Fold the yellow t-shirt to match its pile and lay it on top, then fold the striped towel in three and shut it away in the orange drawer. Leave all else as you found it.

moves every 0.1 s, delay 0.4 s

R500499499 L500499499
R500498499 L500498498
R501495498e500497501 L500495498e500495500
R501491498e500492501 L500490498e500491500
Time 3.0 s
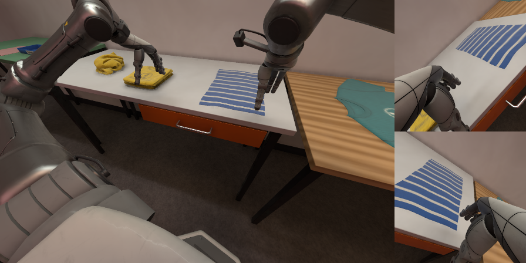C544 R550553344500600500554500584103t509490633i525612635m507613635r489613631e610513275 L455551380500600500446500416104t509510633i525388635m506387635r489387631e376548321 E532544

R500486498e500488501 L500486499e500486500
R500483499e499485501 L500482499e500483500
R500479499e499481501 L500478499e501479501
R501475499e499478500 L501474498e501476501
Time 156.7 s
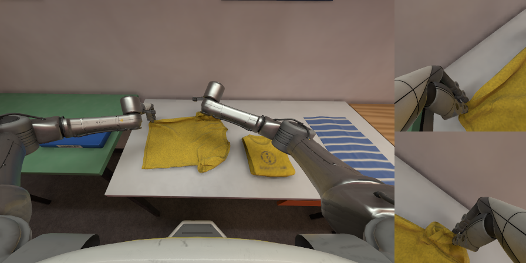C550 R515632403500600505501495600001t517540635i525556636m506558636r488552632e584592317 L433643392500600504499504400000t517459635i526444636m507444637r489448632e373569301 E500550

R503498478501500500500t503526490 L502499490502500500500t503476491
R502500478502500500500t503526490 L501500490502500500500t503476491
R502502478t503526490 L501500490502500500500t503476491
R502503478501500500500t503526490 L501500490502500500500t503476491
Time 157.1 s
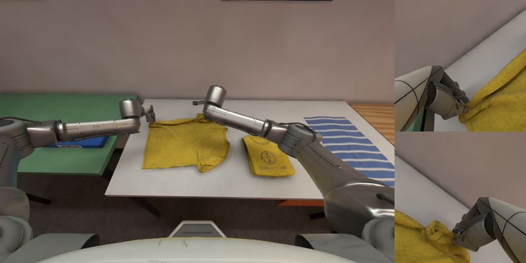C550 R515630394500600508501492600001t517540635i525556636m506558636r488552632e589594315 L433642388500600507500507400000t517459635i526444636m507444637r489448632e371569298 E500550

R502504478501500500500t503526490e508506492 L501501490502500500500t503476491
R502504479502500500500t503526490 L501501490502500500500t503476491
R502506479502499500500t503526490 L501501491502500500500t503476491
R502507480502500500500t503526490 L502503491t503476491
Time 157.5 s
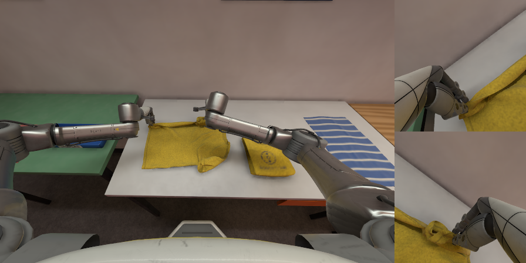C550 R516630385500599510501490599001t517540635i525556636m506558636r488552632e593597311 L433642384500600510500510400000t517459635i526444636m507444637r489448632e369570296 E500550

R502507481t503526490 L502502491502500500500t503476491
R502509482501500499500t503526490 L501503491502500500500t503476491
R502512483501500499500t503526490 L501504492502500500500t503476491
R502512485502500500500t503526490 L501504493t503476491
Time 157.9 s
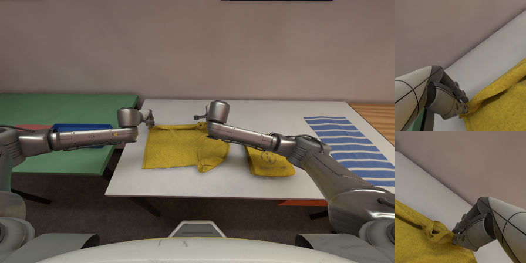C550 R517632377499599513501487599001t517540635i525556636m506558636r488552632e597601307 L433643381500599513500513401000t517459635i526444636m507443637r489448632e367572293 E500550

R502512487t503526490 L501504494501500500500t503476491
R502510490501500500500t503525490e503504494 L501503495t503476491
R501508493t503525490e502502497 L501502496501500500500t503476491
R500504496t503526490 Lt503476491
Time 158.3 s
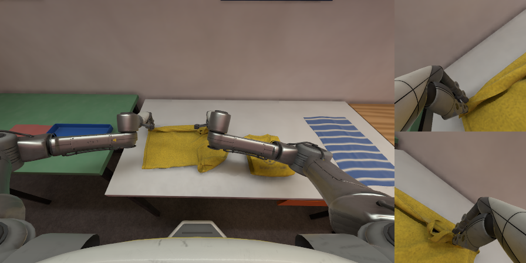C550 R517635371500599515501485599001t517540635i525556636m506558636r488552632e598605303 L434644378500599515500515401000t517459635i526444636m507443637r489448632e366574291 E500550

Rt503525490 Lt503476491
Rt503525490 L501499499t503476491
R501499499t503525490 Lt503476491
Rt503525490 Lt503476491
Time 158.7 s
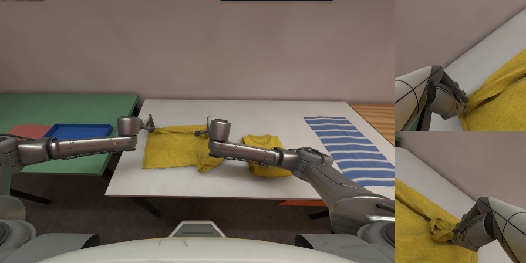C550 R518640366500599517501483599001t517540635i525557636m506558636r488552632e600607300 L434646376500599516500516401000t517459635i526444636m507443637r489448632e366576289 E500550

R501500499t503526491 Lt503476491
R501501498t503526491 Lt503476491
R501502497499500500500t503526490 L501500498499500500500t503476491
R501504497t503525490 L501501498t503476491
R501505497499500500500t503525490 L501502498499500501500t503476491
R501506497498499500500t503525490 L501502498498500501500t503476491
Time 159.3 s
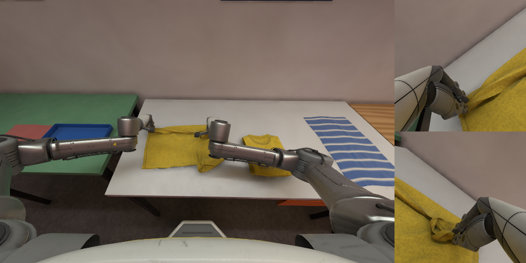C550 R518641366500599517501483599001t517540635i525556636m506558636r488552632e600608299 L434646376500599517500517401000t517459635i526444636m507443637r489448632e366576289 E500550

R501506496t503525490 L501501498498500500500t503476491
R501506496498500500500t503525490 L500501498498500500500t503476491
R501506496t503525490 L500502498498500500500t503476491
R501505497498500501500t503526490 L501501498498500500500t503476491
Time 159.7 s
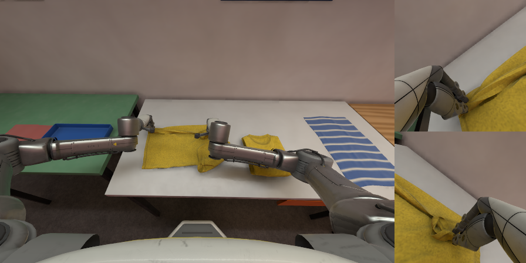C550 R518643365500599515501485599001t517540635i525557636m506558636r488552632e600608299 L434647375500599515500515401000t517459635i526444636m507443637r489448632e366576289 E500550

R501504498t503526490 L501501498t503476491
R501503498499500500500t503526490 Lt503476491
Rt503526490 Lt503476491
Rt503526490 Lt503476491
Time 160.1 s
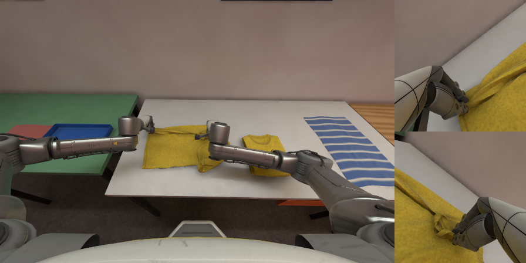C550 R518646364500599513500487599001t517540635i525556636m506558636r488552632e600609298 L434648375500599513500513401000t517459635i526444636m507443637r489448632e367576290 E500550

Rt503526490 Lt503476491
Rt503526490 Lt503476491
Rt503526490 Lt503476491
Rt503526490 Lt503476491
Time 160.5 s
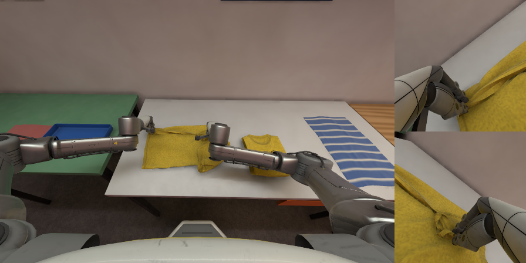C550 R518648363500599511500489599001t517540635i525556636m506558636r488552632e600610297 L434649374500599511500511401000t517459635i526444636m507443637r489448632e367576290 E500550

Rt503526490 Lt503476491
Rt503526490 L500499499t503476491
Rt503526490 Lt503476491
Rt503526490 Lt503476491
Rt503526490 Lt503476491
Rt503526490 Lt503476491
R501499498t503524491i497486494 L501499498t503477491i497513495m499510495
R501499497t502516495i499492497m500496498r500504500 L501499496t502485494i498507497m500505496r500496500
R501499495t501508498i499498499m500499499r500506500 L500499495t501493498i498502499m500501498r500495500e500496502
R501499494t500499499i500507500m500504499r500511500 L500499494t500501499i499495499m500496498r500491500e500496502
R501499494t500502499i499501499m500500499r500505500 L501499494t500498499i499498499m499499498r500496500e500499500
R500500494t500499499i499503498m500503499r500505500 L501499494t500501499i499495498m499496498r500495500e500501499
R500499494t500500499i499500498m500500499r500501500 L501498495t500500499i499497500m500498500r500498500e500502499
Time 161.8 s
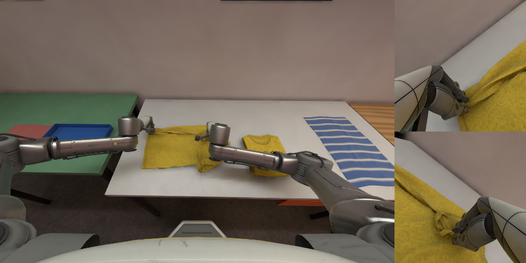C550 R518648362500599511500489599001t517540635i526557637m506558636r488553632e600610297 L434649374500599511500511401000t517459635i526444636m507443637r489447631e366576290 E500550

R500499494t500497499i500504498m500505499r500504500 L500499494t499504500i500494500m500495501r500495500
R501499495i500503499m500502500r500502500 L500499494i500497500
R501500495t499495500i500505500m500505501r500505500 L500499494t499506500i500495500m500494500r500494500
R501500495t499493500i500507501m500506501r500507500 L501499495t499508500i500493500m500493500r500492500
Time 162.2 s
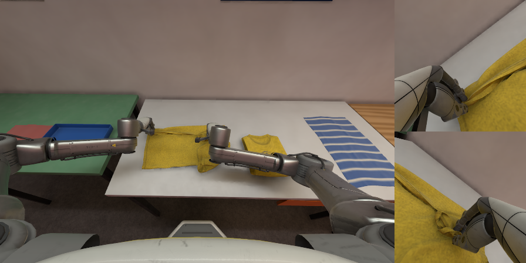C550 R518648360500599511500489599005t517540635i525561635m506561635r488561631e600611296 L434649372500599511500511401004t517459634i524439635m506439634r489440631e366575289 E500550

Rt498491500i500509501m500509500r500510500 Lt498510500i500491501m500490500r500490500
Rt498490500i500510501m500511500r500511500 Lt498511500i500490500m500489500r500489500
Rt499491500i500508500m500509500r500509500 Li500492500r500492500
Ri500505500 Lt499505500
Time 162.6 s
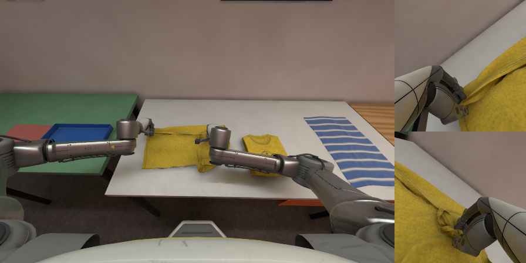C550 R518648358500599511500489599013t516536634i524566634m506565635r488566631e600611296 L434649370500599511500511401014t516464634i524434635m506434635r489434631e365575288 E500550

hold
hold
hold
hold
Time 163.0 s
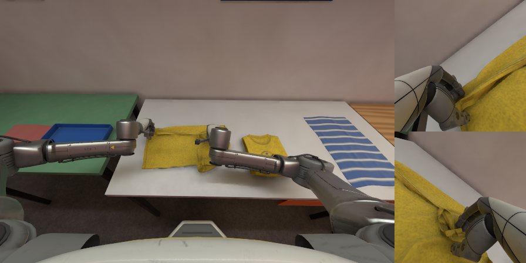C550 R518648358500599511500489599034t515526634i524576635m506576635r488577632e600611295 L434649369500599511500511401036t514475634i524423635m506423635r489423631e365575288 E500550

hold
R501498497498500500500m500501500 L500499497498500500500m500499500r500499500
R501497495496500500500t500499500i500501500r500501500 L500498494495500500500t500501500i500499500
R502496494493500500500m500501500e500494506 L501497490493500500500r500499500
R502495492492500500500e500493507 L502496487492500501500
R503493489494501500500e502495504 L501494484494500501500
R504490487498500500500 L501493481
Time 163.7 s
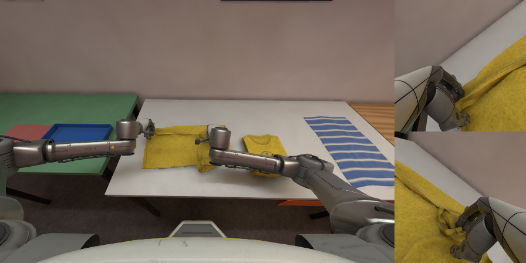C550 R518648357500600510500490600039t514523634i525578635m506579635r488579632e600611295 L434649369500600510500510400040t514477634i524421635m506421635r489421631e365575288 E500550

R507487490500499500500 L499491482499501500500
R509485495500497500500 L498489485500503500500
R512484499500497500500 L496487488500504500500
R514484500500497500500 L495486489499504500500
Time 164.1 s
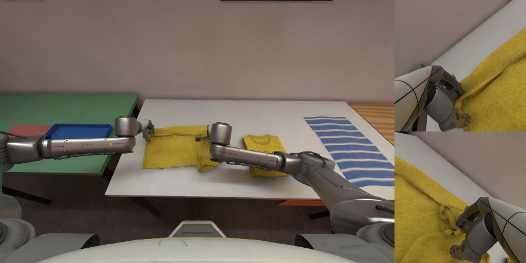C550 R518646354500600500501500600041t514522634i525579635m506579635r488580632e601609297 L434648364499600500500500400041t514478634i525420635m506421635r489420631e364571289 E500550

R516483499500496500500 L493484490499503500500
R517483499500496500500 L492484490500503500500
R518485499499496500500 L492485490500503500500
R518486500500496500500 L493486490499503500500e494480494
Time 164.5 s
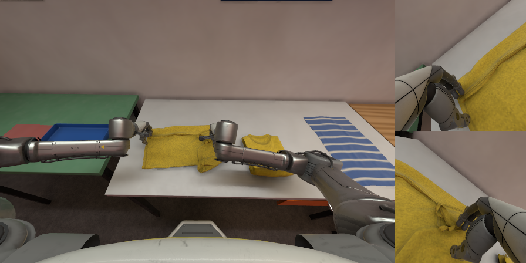C550 R521641352500600500498500600041t514522634i525579635m506579635r488580632e605607297 L433644358499600500497500400041t514478634i525420635m506421635r489420631e361567285 E500550

R517488501500495500500 L493487490498503500500e495482494
R517489502500495500500 L493488490497503500500e495484493
R518489504500495500500 L494488489497503500500
R519489505500495500500 L493488489497503501500
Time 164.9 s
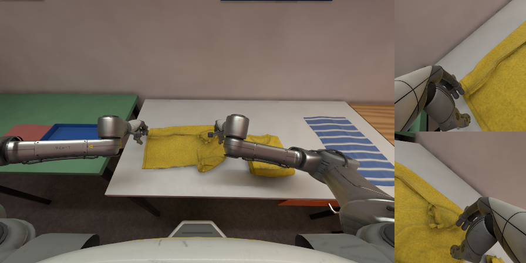C550 R528634352500600500492500600041t514522634i525579635m506579635r488580632e612602295 L429638354499600500492500400041t514478634i525420635m506421635r489420631e357561280 E500550

R519490506500495500500 L493489489497503501500
R519491507500495500500 L493490489497502500500
R517492507500496500500 L493490490498502500500
R515493506500496500500 L494491492498502500500
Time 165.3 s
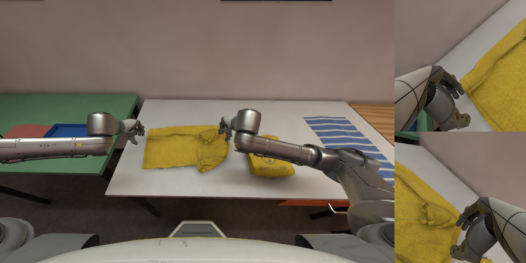C550 R535629353500600500485500599041t514522634i525579635m506579635r488580632e620596293 L426633350499600496487496401041t514478634i525420635m506421635r489420631e354553277 E500550

R512495505 L495494494
R509497503500498500500e507491498 L498496495499501500500
Re504495499
R502499500
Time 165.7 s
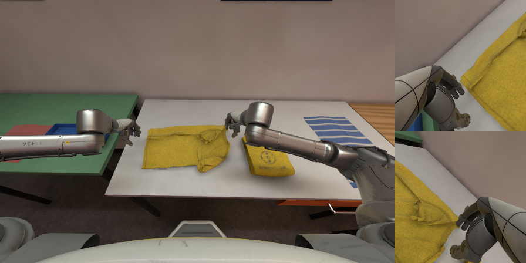C550 R543626356500600500478500597041t514522634i525579635m506579635r488580632e627590290 L423629345499600493484493402041t514478634i525420635m506421635r489420631e352547273 E500550

R501500499 L500499499
hold
hold
hold
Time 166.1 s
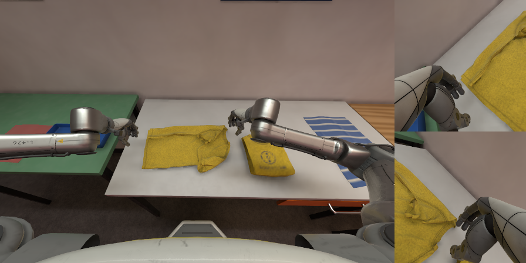C550 R546624358500600500475500597041t514522634i525579635m506579635r488580632e630586289 L422627344498600492482491402041t514478634i525420635m506421635r489420631e351545271 E500550

R500497499 L500497499
R500491499e500491501 L500491499e501491503
R501482499e500482500 L501482499e501483503
R501475499e500476500 L501475499e501477503
R501472498e500475501 L501472498e501476502
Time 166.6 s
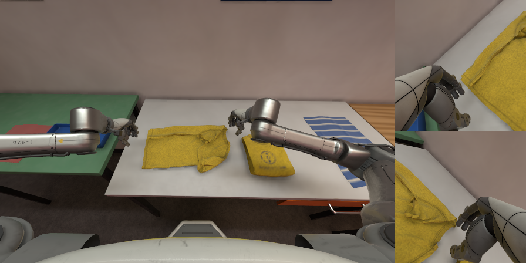C550 R547625358500600500475500597041t514522634i525579635m506579635r488580632e630586289 L421627344498600491482491402041t514478634i525420635m506421635r489420631e351545271 E500550

R500471499e500474502 L500471499e501475502
R500474499e500476501 L500474499e501477502
R500481499e499480499 L500481499e501481504
R501490499e499488499 L501490499
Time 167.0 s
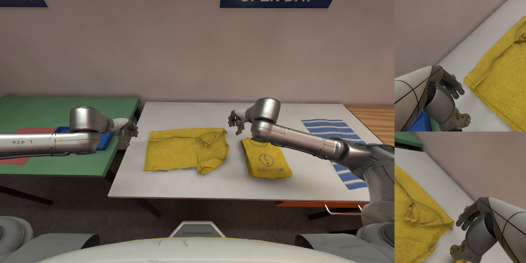C550 R547624358500600500475500597041t514522634i525579635m506579635r488580632e630587289 L421627344498600491482491402041t514478634i525420635m506421635r489420631e351545271 E500550

hold
hold
hold
L500498499
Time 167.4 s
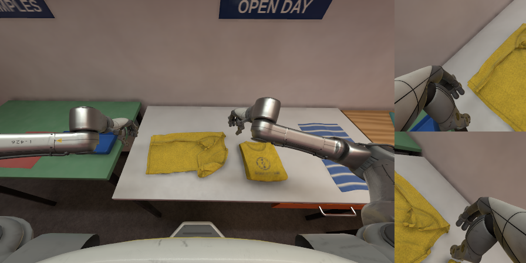C550 R546624358500600500475500597041t514522634i525579635m506579635r488580632e630587289 L421627344498600491482491402041t514478634i525420635m506421635r489420631e351545271 E500550

R500499499
R498500497 L501499497
R495502494499501500500t500499500i500501500m500501500r500501500 L503501495
R491505491498502500500 L504504493500499500500
R487508488497503500500 L505507490500498500500
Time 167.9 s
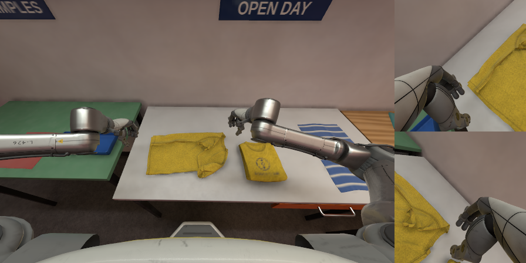C550 R547625358500600500475500597041t514522634i525579635m506579635r488580632e630586289 L421627344498600491482491402041t514478634i525420635m506421635r489420631e351544271 E500550

R484511486495504499500t500499500i500501500m500501500 L507509488501498500500
R482513484495504499500t500499500r500501500 L508511486501498500500
R481515483495504499500t500499500i500501500m500501500 L509513485501498500500
R481516483495504499500t500499500 L510515486501498500500i500501500
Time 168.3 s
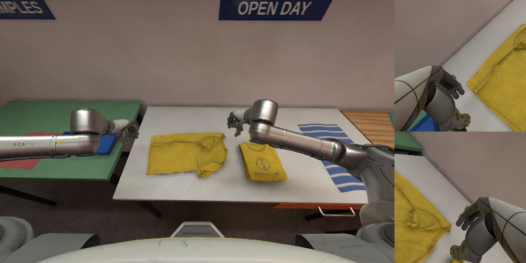C550 R544626356500600499476501597042t514522634i525580635m506580635r488581632e628588290 L422628342498600491483491402041t514478634i525420635m506421635r489420631e351545271 E500550

R482516484494504499500t500499500i500501500m500501500r500501500 L510515487501497500500
R483517485494505499500 L510516487501497500500t500499500
R484518486495505499500t500498500i500501500m500501500 L510517487501498500500
R484519487495504499500 L510518487501498500500m500501500r500501500
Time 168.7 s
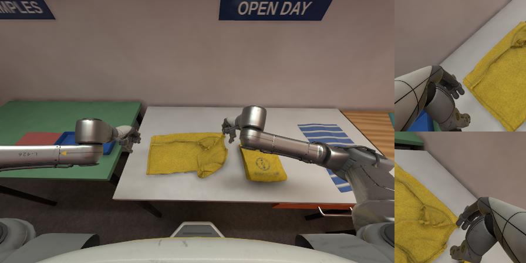C550 R537631350501600492482508598044t514521634i525581635m506581635r488582632e622594293 L425633337499600492486492401041t514478634i525420635m506421635r489420631e351550270 E500550

R484519487495504500500i500501500m500501500r500501500e483512504 L511519487501498500500
R484520487494504500500 L512521487502497500500
R484521488494504500500 L512522487502496500500i500501500e508527504
R484522488494504500500i500501500r500501500 L513524487502496500500i501500500m500501500r500501500
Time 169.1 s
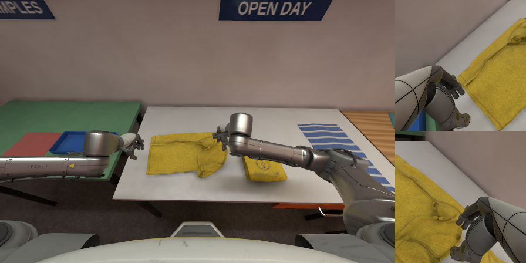C550 R530639343502599484489517598046t514520634i525582635m506582636r488582632e614601295 L429640332499600494489494401040t514477634i524421635m506421635r489420631e352559271 E500550

R486523489494504500500 L513525489502497500500t500499500i500501500
R488525490494503500500 L512527490502497500500
R493523492496503500500 L508525493502497500500
R497521495497502500500 L504522496502498500500
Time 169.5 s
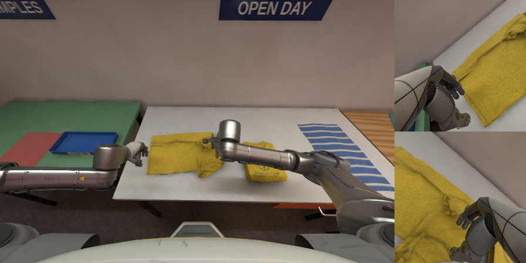C550 R523648338501597475495525597048t513519634i525583635m506583636r488583632e607606296 L434649327499600496494496400039t514477634i524421635m506422635r489421631e354569271 E500550

R500517497 L501517498
R501513497 L501513499
R501507498 L501507499e503503503
R501502499
